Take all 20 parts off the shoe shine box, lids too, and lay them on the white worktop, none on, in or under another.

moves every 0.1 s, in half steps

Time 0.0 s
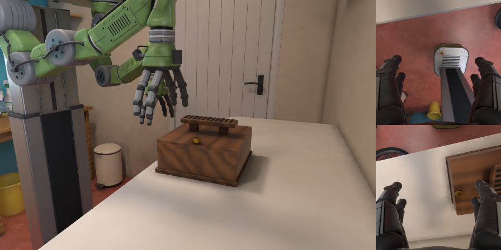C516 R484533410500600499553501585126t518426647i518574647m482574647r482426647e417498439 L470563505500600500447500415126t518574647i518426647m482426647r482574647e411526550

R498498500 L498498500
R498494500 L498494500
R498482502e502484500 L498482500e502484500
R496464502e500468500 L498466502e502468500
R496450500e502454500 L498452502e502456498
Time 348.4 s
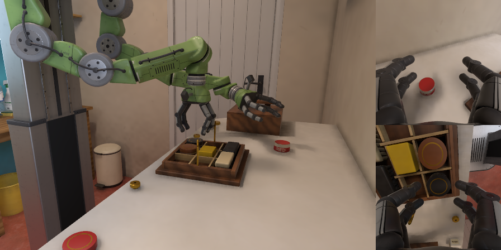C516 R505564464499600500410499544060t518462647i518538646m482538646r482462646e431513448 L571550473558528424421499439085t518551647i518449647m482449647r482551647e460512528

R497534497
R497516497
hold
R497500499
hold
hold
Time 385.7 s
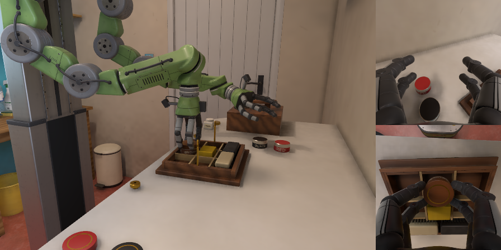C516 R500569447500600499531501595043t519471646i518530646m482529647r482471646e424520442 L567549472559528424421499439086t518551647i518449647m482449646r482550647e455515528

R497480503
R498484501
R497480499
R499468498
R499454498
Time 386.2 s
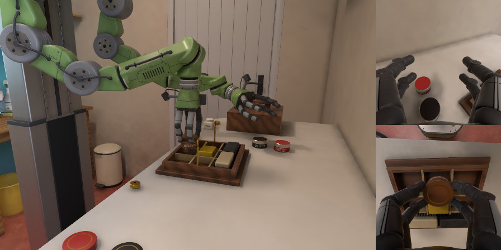C516 R500563448500600499531501595043t519471646i518530646m482529647r482471646e425518442 L567549472559528424421499439086t518551647i518449647m482449646r482550647e455515528

R500444496
R504440494
R512442493500498500500
R528450489500490500500
R541464483500480500500
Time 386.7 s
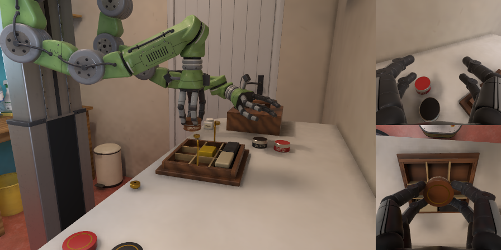C516 R504549446500600499528501596043t519471646i518530646m482529647r482471646e430510442 L567549472559527424421499439086t518551647i518449647m482449646r482550647e455515528

R550476480500476500500
R552484479500478500500
R554484478500478500500
R552482474499478498500 L495496498
R551486471499478498500 L484492493499504498500
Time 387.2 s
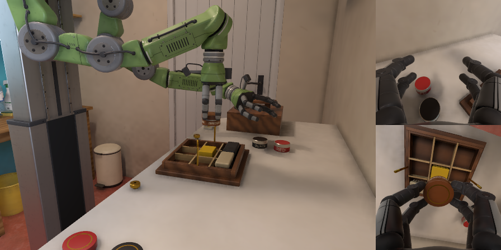C516 R518544440499600499508501600043t519471646i518530646m482529647r482471646e443501440 L567549472559528424421499439086t518551647i518449647m482449646r482550647e455515528

R549490467499476498500 L472490485499508498500
R549494461501476497500 L462490475497510499500
R548496459501476497500 L454490467495512498500
R546496455499476498500 L449486465495514498500
R542498455499476498500 L447482466497516497500
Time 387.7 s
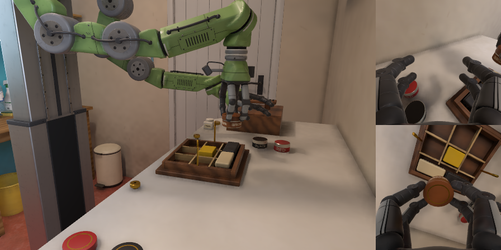C516 R531543432499600500488500599043t519471646i518530646m482529647r482471646e456493435 L559547466553525419416499445086t518551647i518449647m482449646r482550647e450516528

R537498459500478496500 L446484468497516497500
R532498467500482496500 L446488468495516498500
R522500476499486498500 L447488470495516498500
R513500484499490498500 L448488469495516498500
R503500492 L446486468495516498500
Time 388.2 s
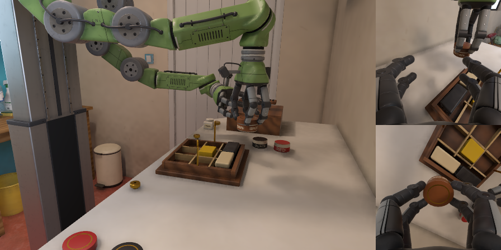C516 R540543423499600500470500595043t519471646i518530646m482529647r482471646e463485431 L543543456540521411409499458086t518551647i518449647m482449646r482550647e443517528

R498500496499498498500 L447488470497514497500
L453490474497512497500
L462492477497512499500
L473494481497510499500
L481496486497506499500
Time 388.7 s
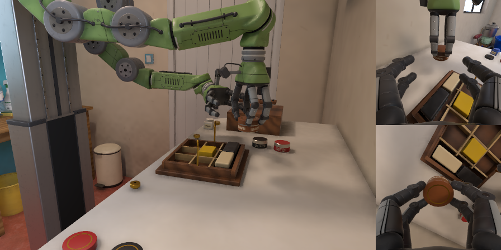C516 R540543422500600499469501595043t519471646i518530646m482529647r482471646e463486431 L532541449531518407405500468086t518551647i518449647m482449646r482550647e439517528

L489498494
L495498498
L497498499500502500500
hold
hold
